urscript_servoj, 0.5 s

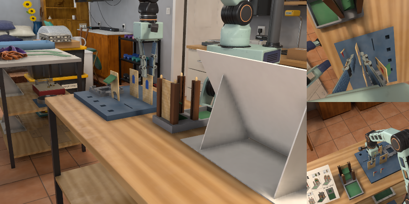R joints 17 31 5 105 -3 44 -84, 498 -110 964, 0 0 -100, 96 -29 0, 20. Torso joints 405. Base. Camera 1335 655 1183, -72 -63 -29, -66 75 1
servoj([0.2962, 0.5362, 0.0817, 1.8381, -0.0592, 0.7694, -1.4588])
rq_move(218)
set_torso([0.405])
set_base([0.000, 0.000, 0.0000])

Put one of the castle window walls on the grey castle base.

servoj([0.2907, 0.6239, 0.0764, 1.8539, -0.0713, 0.6644, -1.4477])
set_base([0.000, 0.000, -0.0001])
